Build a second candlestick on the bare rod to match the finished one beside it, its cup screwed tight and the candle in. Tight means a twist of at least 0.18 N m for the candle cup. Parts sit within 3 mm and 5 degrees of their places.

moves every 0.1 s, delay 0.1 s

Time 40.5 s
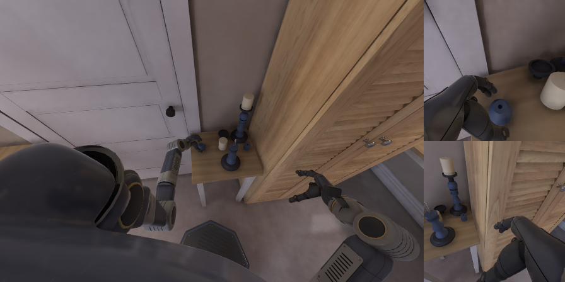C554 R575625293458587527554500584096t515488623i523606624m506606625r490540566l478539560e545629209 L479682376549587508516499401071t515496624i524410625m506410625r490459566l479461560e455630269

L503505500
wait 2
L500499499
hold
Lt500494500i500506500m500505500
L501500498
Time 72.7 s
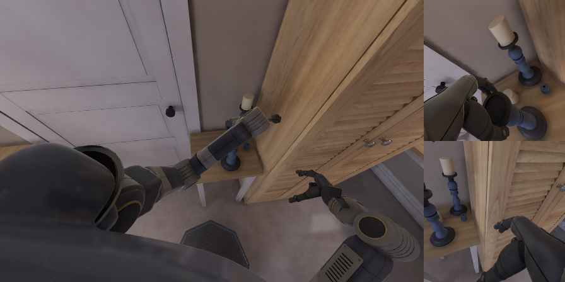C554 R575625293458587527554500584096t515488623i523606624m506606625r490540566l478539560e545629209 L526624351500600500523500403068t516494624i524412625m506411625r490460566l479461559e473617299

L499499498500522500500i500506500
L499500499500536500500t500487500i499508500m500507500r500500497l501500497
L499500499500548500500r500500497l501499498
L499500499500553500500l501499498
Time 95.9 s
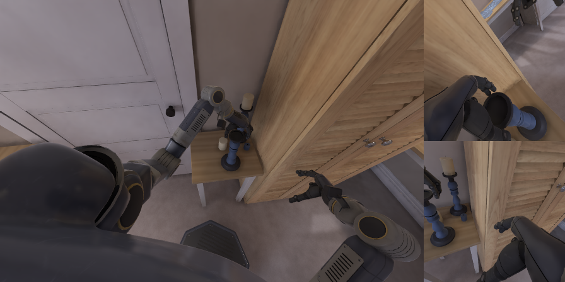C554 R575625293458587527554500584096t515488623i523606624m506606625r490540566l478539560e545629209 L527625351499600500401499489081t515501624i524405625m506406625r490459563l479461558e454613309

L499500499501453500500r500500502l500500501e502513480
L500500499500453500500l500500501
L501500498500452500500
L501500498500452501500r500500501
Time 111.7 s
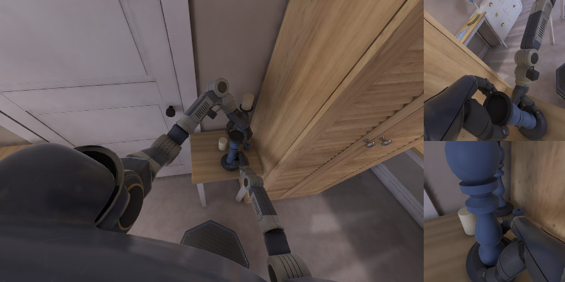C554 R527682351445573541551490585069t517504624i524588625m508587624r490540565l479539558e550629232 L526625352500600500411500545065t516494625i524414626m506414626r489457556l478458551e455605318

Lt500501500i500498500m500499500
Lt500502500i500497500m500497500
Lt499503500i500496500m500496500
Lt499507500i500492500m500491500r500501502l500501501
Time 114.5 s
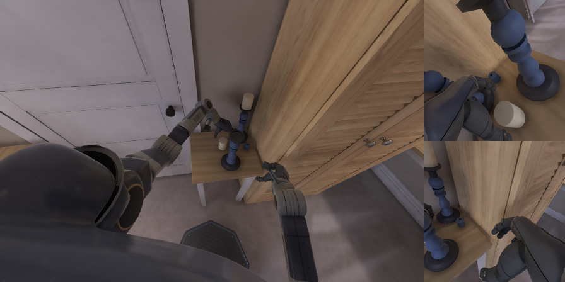C554 R555642313470587540579500561069t515505624i524589625m506589625r490540566l478539559e552628203 L515663379500600500400500510089t515505625i524401626m506401626r490460566l479461559e456605317

L499518498i500508500
L500522498i500503500m500504500
L500522499t500496500i500502500m500504500
L499517500t500496500m500504500
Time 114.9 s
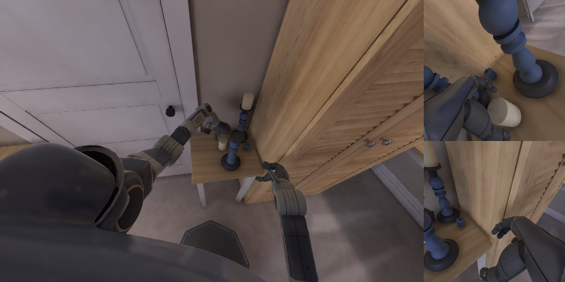C554 R555642313470587540579500561069t515505624i524589625m506589625r490540566l478539559e552628203 L515671379500600500400500510079t515500625i524408626m506405626r490460566l479461559e458605317

L499511500t499500500i500498500m500500499
L499505499t500495501i500501500m500502500r500500499l500500499
Lt500499500m500502500r501500500l501500500
Lt500495500i500501500m500503500r500500499
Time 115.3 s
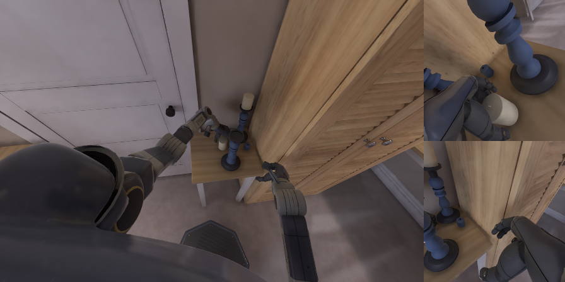C554 R555642313470587540579500561069t515505624i524589625m506589625r490540566l478539559e552628203 L515675379500600500400500510076t515498625i524407626m506407625r490460566l479461559e460604318

Lt500490500i499503500m500505500r500500497l500499498
L500500499t500500499i500501500m500503500r499500500l500500501
Lt500498499i500502499m500505500r500500501l500500501
L501501499t500499500i500502500m500505500
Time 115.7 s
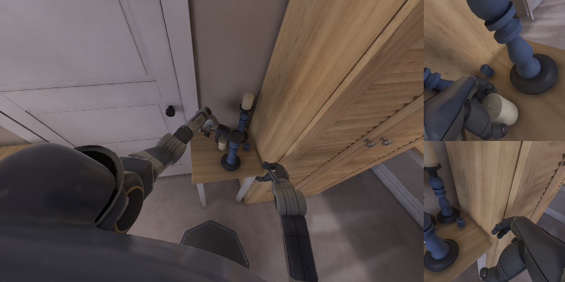C554 R555642313470587540579500561069t515505624i524589625m506589625r490540566l478539559e552628203 L515676380500600500400500510065t515491625i523411626m506413625r490460565l479461559e460604318

Lt500496500i500503500m500505500
Lt500495500i500505500m500505500
Lm500505500
Lt500496500i500504500m500505500
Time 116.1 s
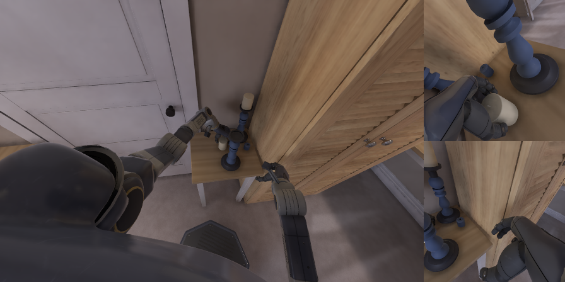C554 R555642313470587540579500561069t515505624i524589625m506589625r490540566l478539559e552628203 L515676380500600500400500510056t515488624i524415626m506419626r490460566l479461560e461603318

Lt500496500i500505500m500505500
Lt500501500i500505500m500505500
Li500505500m500500499
Li500505500
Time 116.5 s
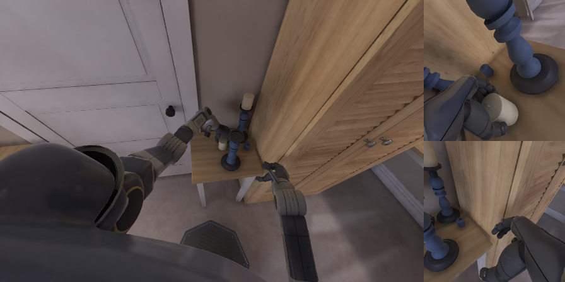C554 R555642313470587540579500561069t515505624i524589625m506589625r490540566l478539559e552628203 L515676380500600500400500510051t515487624i524421626m506423626r490460566l479461560e461603318

Li500505500
Lt500498500i500501500m500501500
Lt500491500i500503500m500504500r500500499l500500499
Lt501484498i499506499m500507499r500500497l500500497
Lt501481497i499509498m500508498
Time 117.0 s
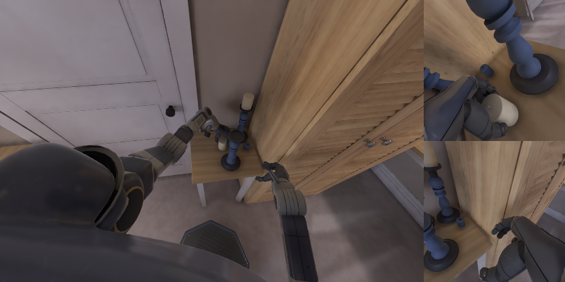C554 R555642313470587540579500561069t515505624i524589625m506589625r490540566l478539559e552628203 L515676380500600500400500510051t515488624i524423626m506422625r490460566l479461560e461603318

Lt501483497r500500497l501500497
L500498499t501482497i499511498m500510498r500500497l501499497
L500491498m500509498
L500482498r500500497l500500498
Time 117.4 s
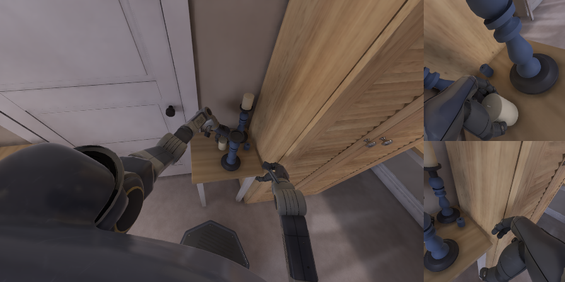C554 R555642313470587540579500561069t515505624i524589625m506589625r490540566l478539559e552628203 L515676380500600500400500510047t515486624i524424625m506424625r490460562l479461556e461603318

L500468498l500500498
L501456497r500499497l500500498
L501450498e488496503
L501449498
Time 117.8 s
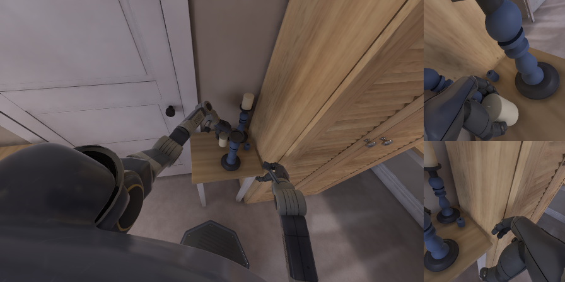C554 R555642313470587540579500561069t515505624i524589625m506589625r490540566l478539559e552628203 L515663379500600500400500510047t515486624i524424625m506424625r490460559l479460553e456605317

L500447497r500499498l500499499
L499447495
L500447492
L501447490r499499499l500499499
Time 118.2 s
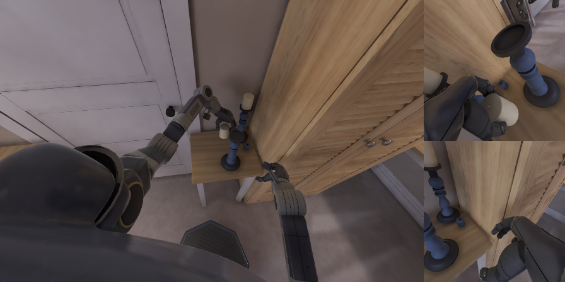C554 R555643313470587540579500561069t515505624i524589625m506589625r490540566l478539559e552628202 L515641378500600500400500510047t515486624i524424625m506424625r490458556l479459552e452603319

L502448489
L504450487
L507452482e500487509
L509456476
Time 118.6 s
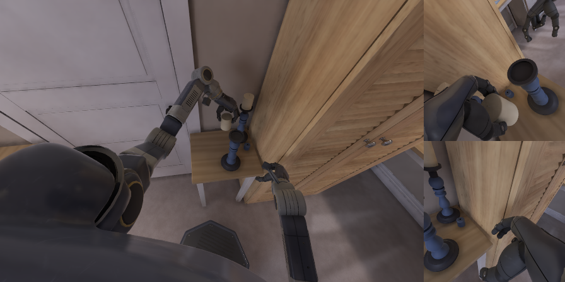C554 R555643313470587540579500561069t515505624i524589625m506589625r490540566l478539559e552628203 L516619374500600500400500509047t515486624i524424625m506424625r490458556l478458551e451599322

L512468466
L516481459
L516495461
L514504468
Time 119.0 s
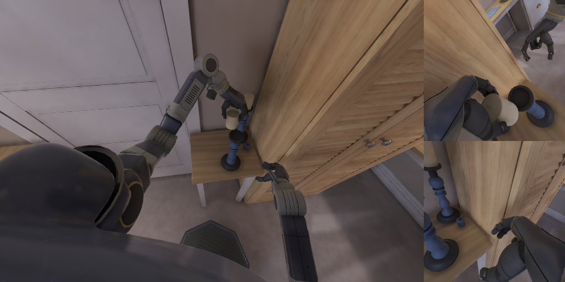C554 R555643313470587540579500561069t515505624i524589625m506589625r490540566l478539559e552628202 L522605360500600501400500509047t515486624i524424625m506424625r490458556l478458551e452599322

R500499499 L509508481
L503507492
L500504497
hold
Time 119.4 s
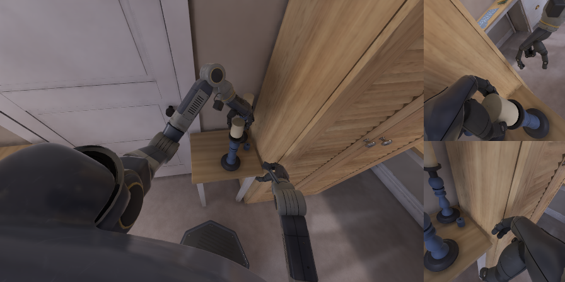C554 R555643313470587540579500561069t515505624i524589625m506589625r490540566l478539559e552628203 L526608351500600500400500510047t515486624i524424625m506424625r490458556l478458551e453603319

L500499499
hold
L500499499
L501501498502500499500
L502503498503500499500
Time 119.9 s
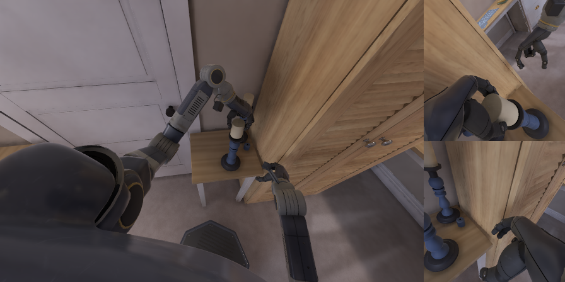C554 R555643313470587540579500561069t515505624i524589625m506589625r490540566l478539559e552628203 L526608351500600500400500510047t515486624i524424625m506424625r490458556l478458551e453603319

L502505498503500499500
L501505499
L500506499
L500507499
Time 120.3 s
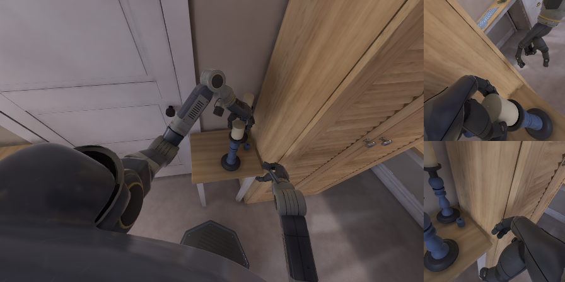C554 R555643313470587540579500561069t515505624i524589625m506589625r490540566l478539559e552628203 L527611351501600504400501510047t515486624i524424625m506424625r490458556l478458551e453605317

hold
hold
L500500499
hold
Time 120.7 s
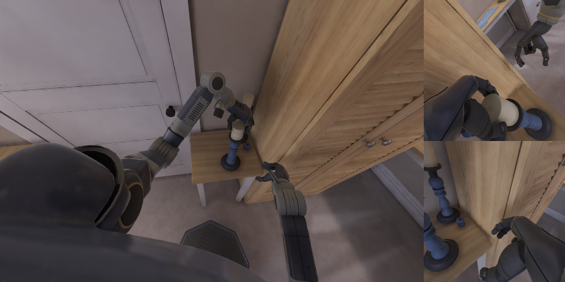C554 R555643313470587540579500561069t515505624i524589625m506589625r490540566l478539559e552628203 L527612351501600504400501510047t515486624i524425625m506424625r490458556l478458551e453606316

Lt501486498i499507499m500506498
Lt500495500i500502500m500502500
Lt500501500i500499500m500499500
Lt500502500i500498500m500498500
Lt500503500i500497500m500497500
Lt500504500i500496500m500496500
L500500499t500511500i500487500m500488500r500500503l500501504
Lt500509500i500487500m500487500r500501503l500501503
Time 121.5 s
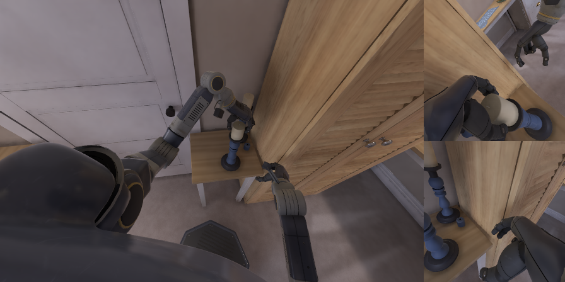C554 R555643313470587540579500561069t515505624i524589625m506589625r490540566l478539559e552628203 L527612351501600504400501510056t515491624i524420625m506420625r490458556l478458551e453606316

Lr500502507l501502506
Lr500500504l500500503
L500498499r500500503l500500503
L500489499r500500502l500500502
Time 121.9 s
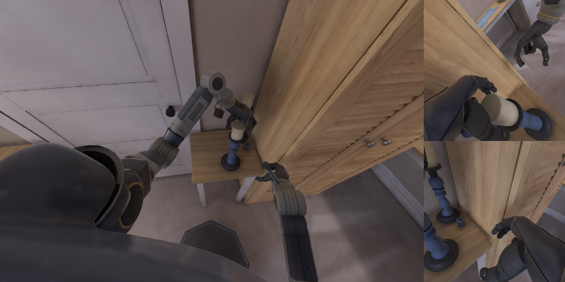C554 R555643313470587540579500561069t515505624i524589625m506589625r490540566l478539559e552628203 L527612351501600504400501510076t515499624i524408625m506408625r490459562l478460556e453606316

L500480498r500500502
L500475496r500500502
L501472492r500500502l500500501
L503470482
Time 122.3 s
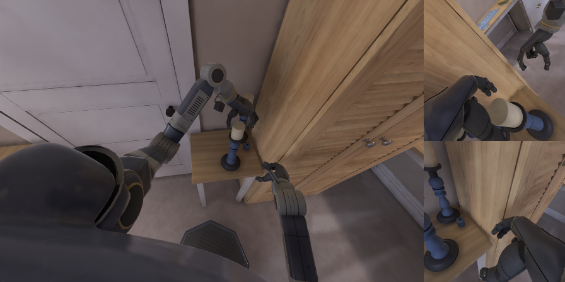C554 R555643313470587540579500561069t515505624i524589625m506589625r490540566l478539559e552628203 L527604350501600504400501510076t515499624i524408625m506408625r490459564l478460558e454603319

L505470472r500501501e506488509
L507471467l501501501e506487509
L508473468e501483511
L507478473e497481512
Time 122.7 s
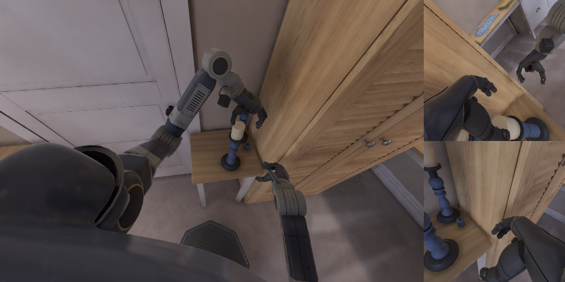C554 R555643313470587540579500561069t515505624i524589625m506589625r490540566l478539559e552628203 L530591339501600504400501510076t515499624i524408625m506408625r490460566l479461559e456598323

L505485479e495483510
L503492488e497490506
hold
hold
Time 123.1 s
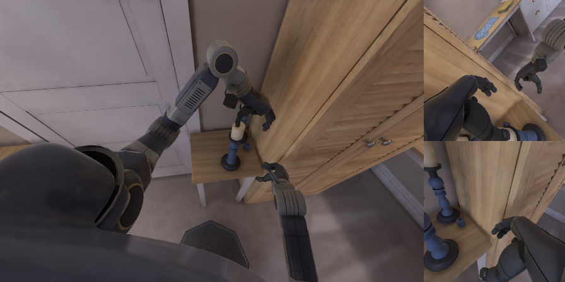C554 R555643313470587540579500561069t515505624i524589625m506589625r490540566l478539559e552628203 L532586332501600504400501510076t515499624i524408625m506408625r490460566l479461560e455591327

hold
hold
hold
hold
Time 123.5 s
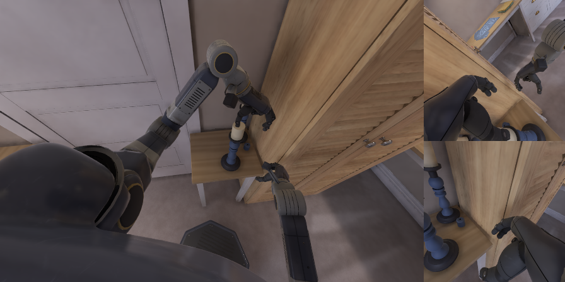C554 R555643313470587540579500561069t515505624i524589625m506589625r490540566l478539559e552628203 L532586332501600504400501510076t515499624i524408625m506408625r490460566l479461560e455591327

hold
hold
hold
hold
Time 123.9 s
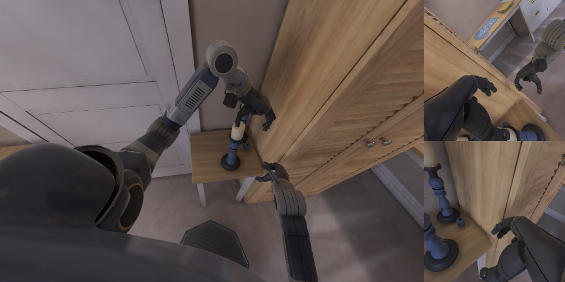C554 R555643313470587540579500561069t515505624i524589625m506589625r490540566l478539559e552628203 L532586332501600504400501510076t515499624i524408625m506408625r490460566l479461560e455591327

done
